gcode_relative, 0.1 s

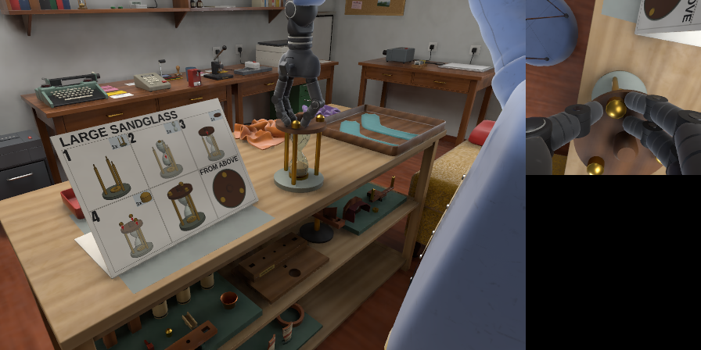R 600 -131 218, 0 0 -100, 99 14 0, 23, tips 0 -24 176, 15 22 178, -15 22 178. Base. Camera 25 578 493, 63 -64 -44, -71 -70 -1

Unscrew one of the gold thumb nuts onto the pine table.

G91 G1 X-0.3 Y0.1 Z-0.9 A0.0 B0.0 C0.0 S23.6
